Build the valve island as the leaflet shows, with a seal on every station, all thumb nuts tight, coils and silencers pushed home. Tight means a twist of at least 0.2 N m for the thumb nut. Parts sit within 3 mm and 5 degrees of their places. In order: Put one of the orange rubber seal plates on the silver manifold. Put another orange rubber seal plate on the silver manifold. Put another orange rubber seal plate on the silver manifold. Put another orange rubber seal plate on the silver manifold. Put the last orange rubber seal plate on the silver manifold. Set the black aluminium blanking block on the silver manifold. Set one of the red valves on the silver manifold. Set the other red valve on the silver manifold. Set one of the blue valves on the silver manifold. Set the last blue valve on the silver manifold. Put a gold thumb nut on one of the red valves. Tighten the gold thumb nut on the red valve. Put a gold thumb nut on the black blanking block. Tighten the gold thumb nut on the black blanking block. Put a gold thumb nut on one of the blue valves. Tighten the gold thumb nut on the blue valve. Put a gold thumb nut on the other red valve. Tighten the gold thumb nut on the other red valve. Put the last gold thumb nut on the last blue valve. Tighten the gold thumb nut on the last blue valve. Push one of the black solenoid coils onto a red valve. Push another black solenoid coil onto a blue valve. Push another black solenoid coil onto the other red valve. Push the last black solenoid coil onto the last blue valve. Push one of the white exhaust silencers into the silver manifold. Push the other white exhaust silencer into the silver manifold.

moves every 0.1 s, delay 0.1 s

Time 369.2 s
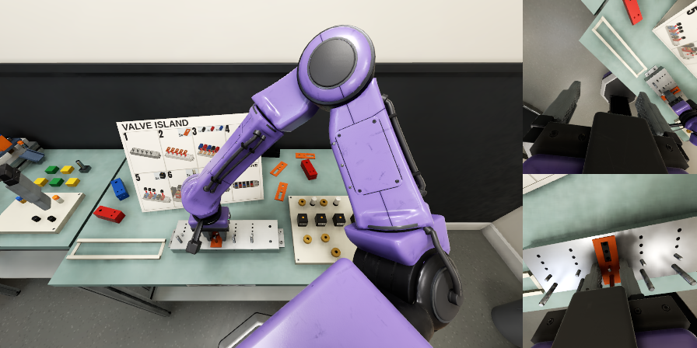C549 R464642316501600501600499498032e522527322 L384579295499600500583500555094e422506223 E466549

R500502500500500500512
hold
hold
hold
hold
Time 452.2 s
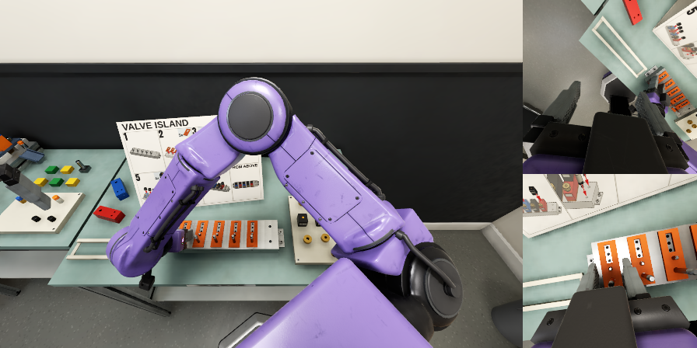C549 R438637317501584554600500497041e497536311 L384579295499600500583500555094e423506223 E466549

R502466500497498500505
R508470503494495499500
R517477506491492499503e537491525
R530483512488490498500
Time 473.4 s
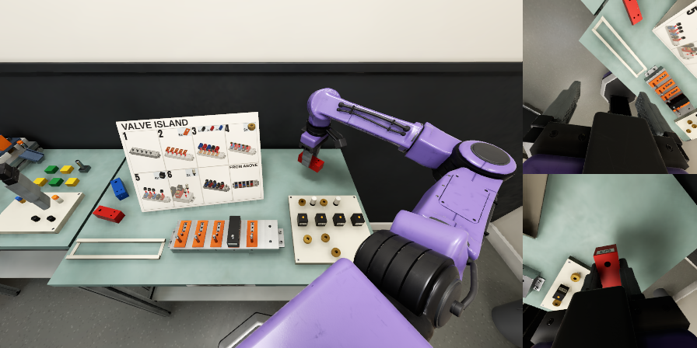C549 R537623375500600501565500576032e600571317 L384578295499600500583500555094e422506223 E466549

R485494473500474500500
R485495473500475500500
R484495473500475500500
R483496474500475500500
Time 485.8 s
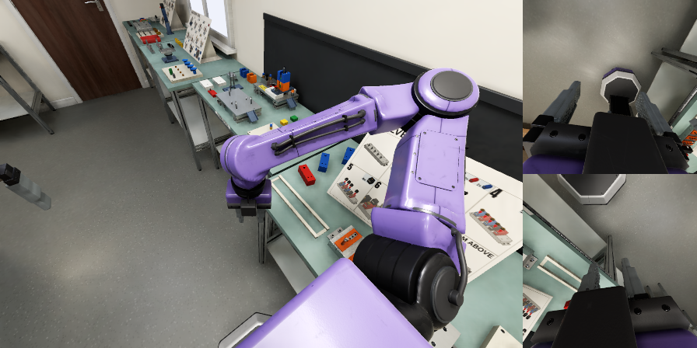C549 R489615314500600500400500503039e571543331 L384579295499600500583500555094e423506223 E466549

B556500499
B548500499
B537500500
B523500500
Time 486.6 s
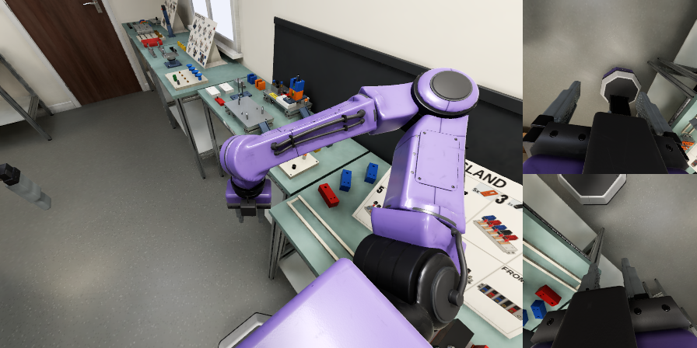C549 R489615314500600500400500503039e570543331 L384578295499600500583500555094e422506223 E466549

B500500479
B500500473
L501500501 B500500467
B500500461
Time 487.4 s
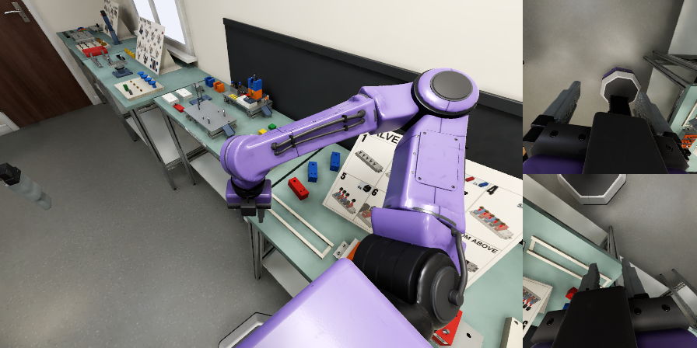C549 R489615314500600500400500503039e569543332 L384579295499600500583500555094e423506221 E466549

B500500437
B500500433
B500500430
B500500427
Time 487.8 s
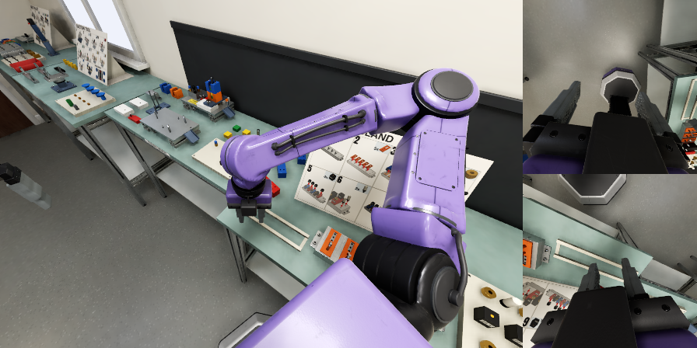C549 R489615314500600500400500503039e571543331 L384578296499600500583500555094e423506223 E466549

B500500423
R501500500 B500500420
B500500418
L501500500 B500500417
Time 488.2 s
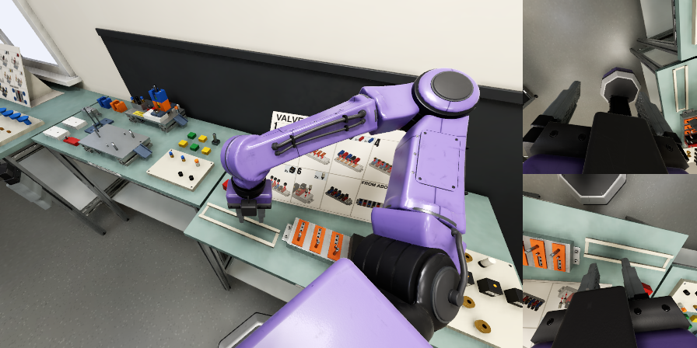C549 R490615314500600500400500503039e568544333 L384579296499600500583500555094e423506221 E466549

B500500415
B500500414
B500500413
B500500412
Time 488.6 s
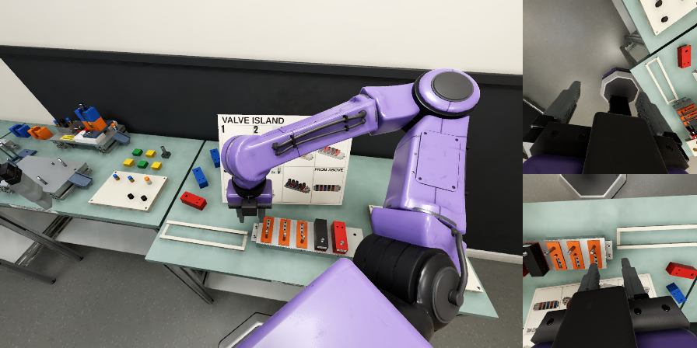C549 R490615314500600500400500503039e571544331 L384579296499600500583500555094e423506223 E466549

B500500412
B500500413
L500499500 B500500414
B500500415
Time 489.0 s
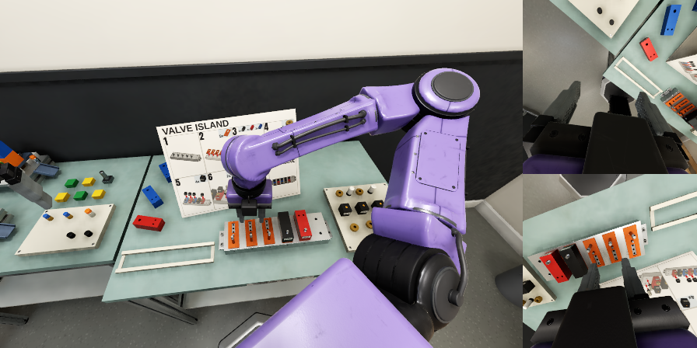C549 R490615314500600500400500503039e568544333 L384579296499600500583500555094e423506221 E466549

B500500417
B500500420
B500500422
L500500499 B500500425
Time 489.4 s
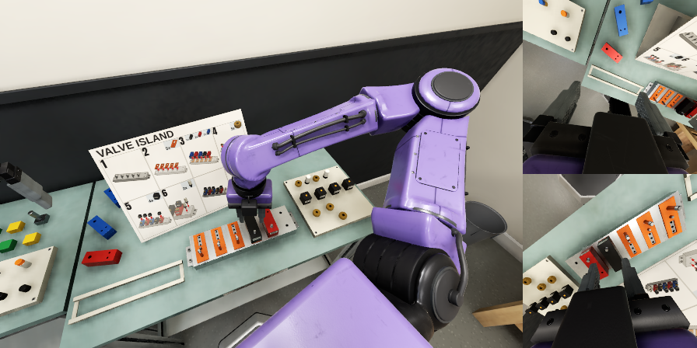C549 R490615314500600500400500503039e571544331 L384578296499600500583500555094e423506223 E466549

B500500428
B500500432
B500500435
B500500440
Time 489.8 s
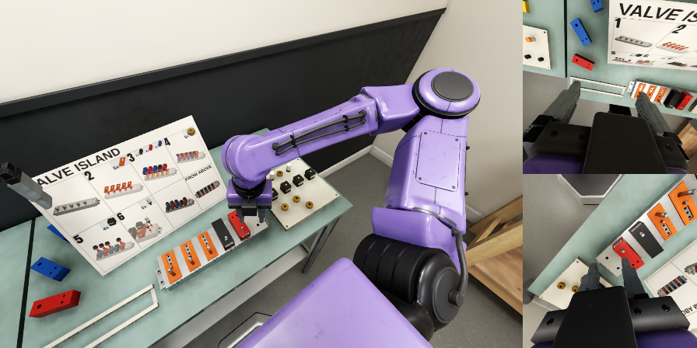C549 R490615314500600500400500503039e568544332 L384578296499600500583500555094e422506221 E466549

B500500444
B500500449
R499500500 L499500499 B500500454
B500500460
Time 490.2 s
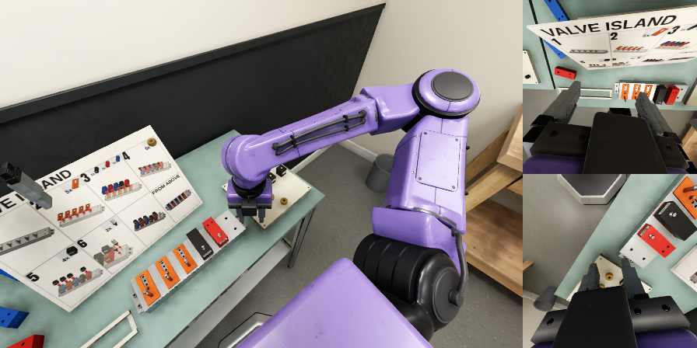C549 R490615314500600500400500503039e569544332 L384578296499600500583500555094e422506222 E466549

B500501465
B500501471
R499499499 L500500499 B500501476
B500501482
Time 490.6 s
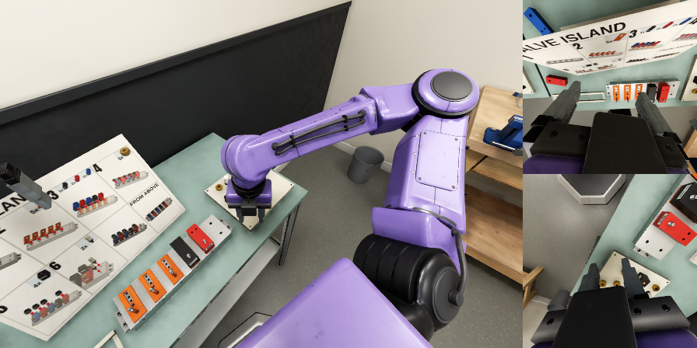C549 R489615314500600500400500503039e570544331 L384579296499600500583500555094e422506222 E466549

L499500498 B500501488
B500501494
L499500499
hold
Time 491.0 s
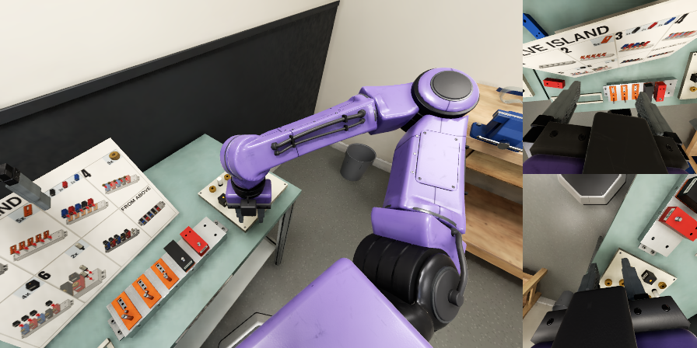C549 R489615314500600500400500503039e571543331 L384579295499600500583500555094e422506223 E466549

hold
B500500500
E509500
E533500
E567500
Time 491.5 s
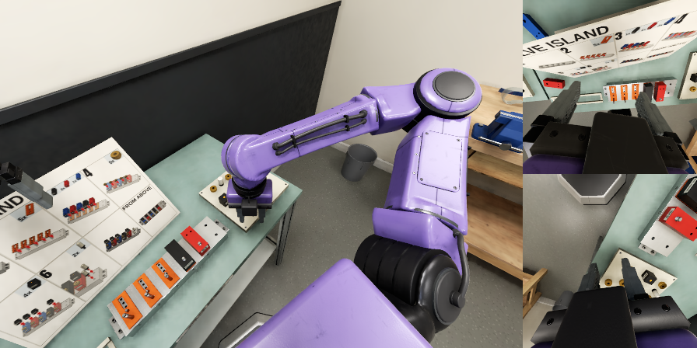C549 R492615314500600500400500507039e574543328 L386578300499600500585500552094e422506226 E468549

E599500
E622500
E629500
E621500
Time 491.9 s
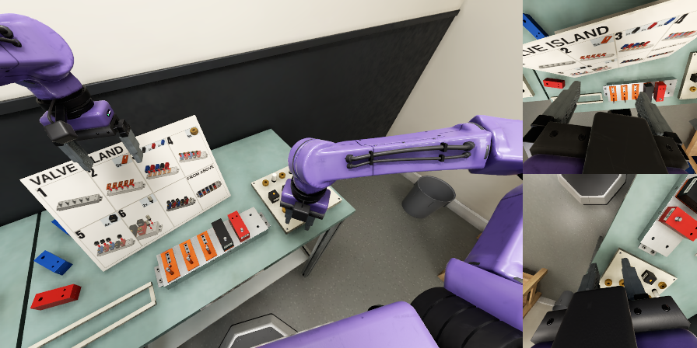C549 R525615310500600500410500544039e605543291 L421579336500600501599500515094e426506254 E490549

E597500
E561500
hold
hold
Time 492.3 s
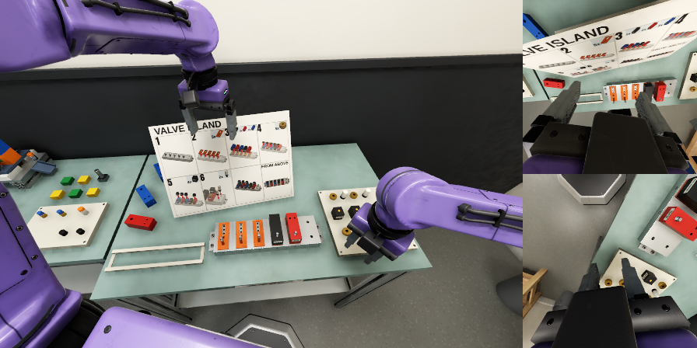C549 R553615292499600500435500576039e620543243 L468579357500600501597500475094e441506280 E514549

hold
hold
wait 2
L489502496500503500496
L477505491500507500492
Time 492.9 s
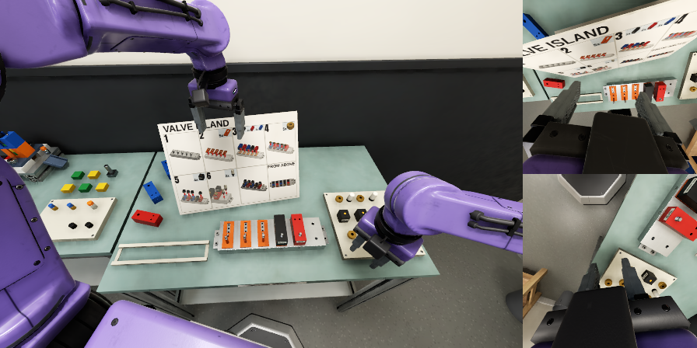C549 R554615291499600500436500577039e620543241 L469579358500600501596500473092e441506281 E514549

L460509484500513500500
L449512478499517500492e452497483
L452512478499516500500e421511495
L462509484500513500495e412523504
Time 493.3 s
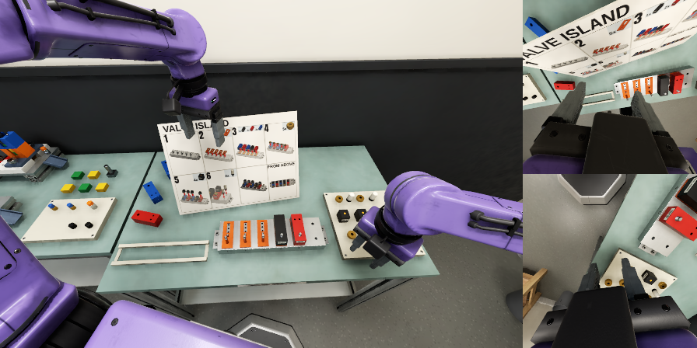C549 R554615291499600500436500577039e620543241 L455582352500600500591500459078e426505276 E514549

L472507490500510500500e419530508
L476505493501509500500e433534508
L478505492500508500492e442536507
L473507489500511500500e438547506
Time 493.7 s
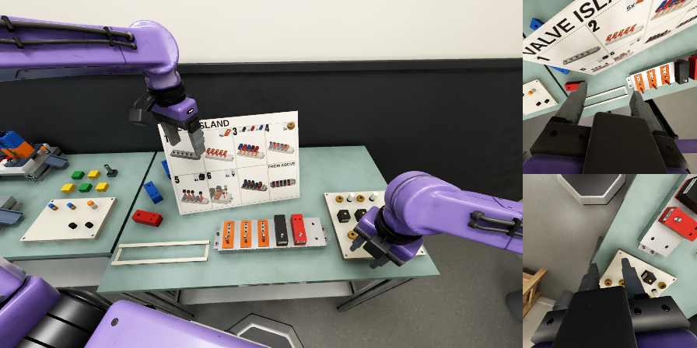C549 R554615291499600500436500577039e620543241 L447584349500600501586500449065e402515279 E514549

L463511486500515500494e432564505
L457516485500519500500e433575502
L456519486500521501500e443579499
L460520488500521501500
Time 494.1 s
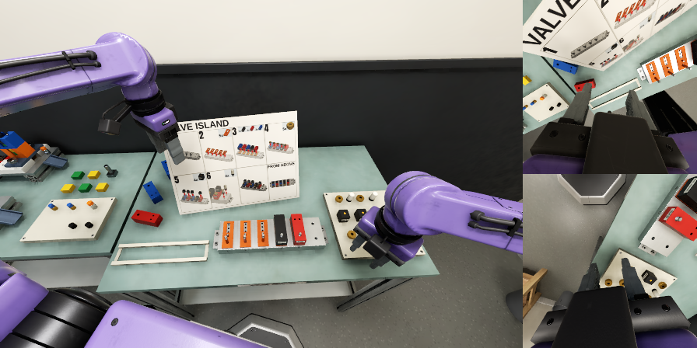C549 R554615291499600500436500577039e620543241 L435588344501600501575500434059e381537280 E514549

L464521488500522501500
L467522488500522501500
L467524488500523501496
L467525489500523501500
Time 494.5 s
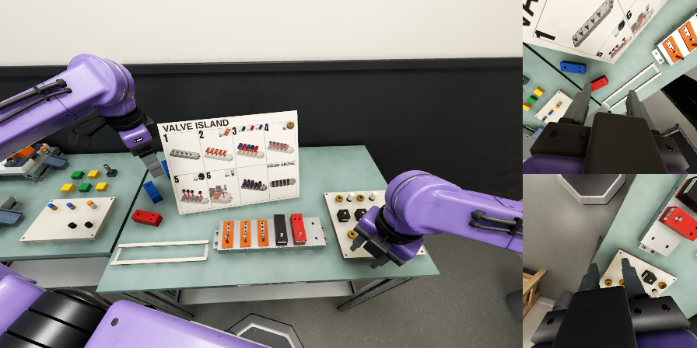C549 R554615291499600500436500577039e620543241 L425594341501600501559500420059e372554278 E514549

L467526489499523501495e491562487
L470527489499522501505e495551484
L471527489499522501500e496541480
L473528490499522501500
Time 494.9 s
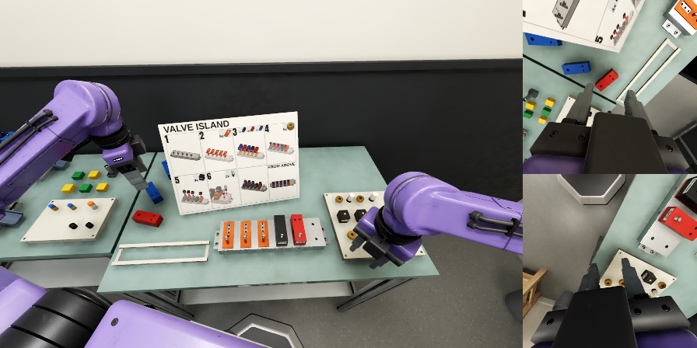C549 R554616291499600500436500577039e620544241 L414604338501600501535501406054e369580273 E514549

L475528491500523501497e499529479
L478529492500523501500
L481531493500523501500e501523479
L484532494499522501500
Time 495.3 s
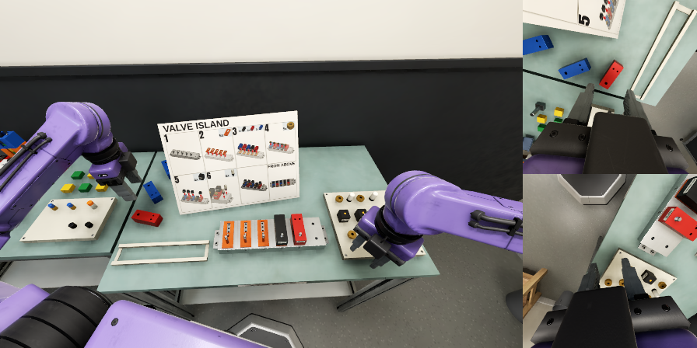C549 R554615291499600500436500577039e620543241 L407613335501600501510501401051e369590266 E514549

L487533496499522500500e502519484
L490535498499520500500e503517485
L493536499500517500503e502513486
L494535499500513500500e502509487
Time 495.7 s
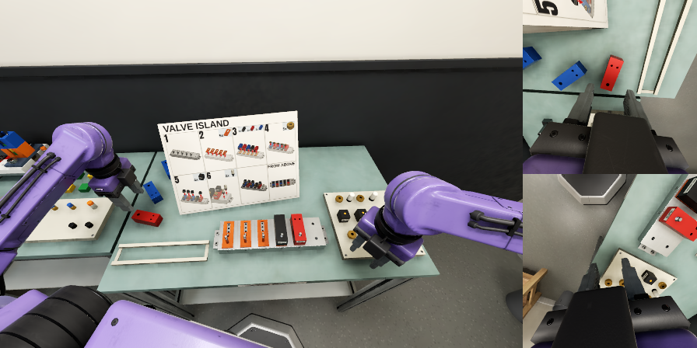C549 R554615291499600500436500577039e620543241 L403624334501600500487500401051e369595261 E514549

L495533499501511500500
L497528500501508500496
L499522500501506500500
L500514500500504501500
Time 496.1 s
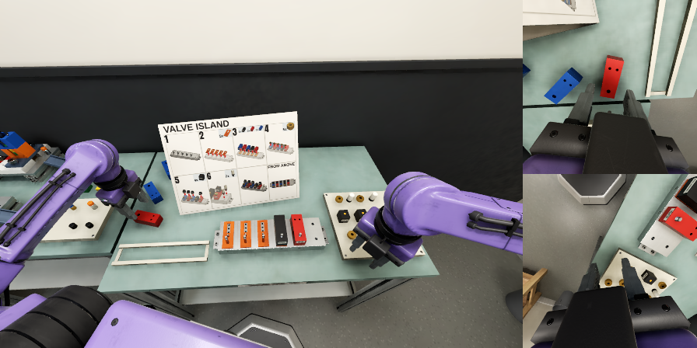C549 R554615291499600500436500577039e620543241 L402634334501600500477500403050e370599258 E514549

hold
hold
hold
L500500500
hold
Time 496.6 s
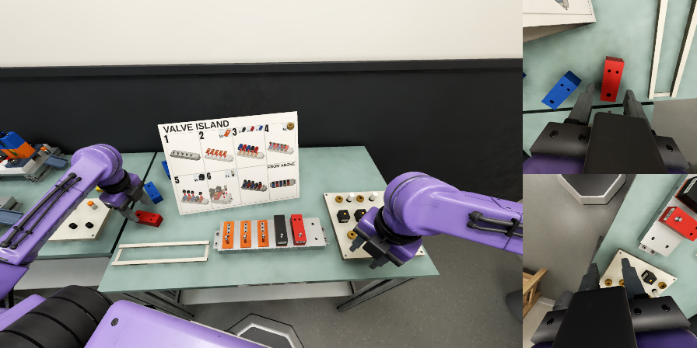C549 R554615291499600500436500577039e620543241 L402636334500600500475500403050e371600258 E514549

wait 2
L499504499
L498509499500499500500
L498515499500498499500
L498519499
L499521500500498500500
